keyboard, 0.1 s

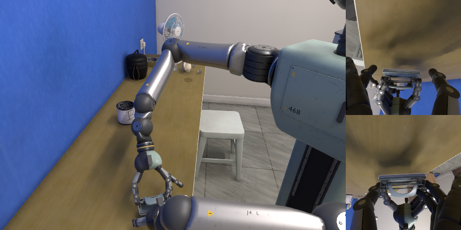R -59 652 567, 19 74 -65, 96 0 28, 89, tips 0 -55 149, 23 104 128, 0 52 148, -23 35 148. L -43 667 497, -18 77 62, -96 0 -29, 116, tips 0 67 145, 23 -103 129, 0 -67 146, -23 -103 129. Camera 724, 0 52 86, 100 -1 0

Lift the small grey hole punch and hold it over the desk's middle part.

R> x15 L> a1 f1 w4 i1
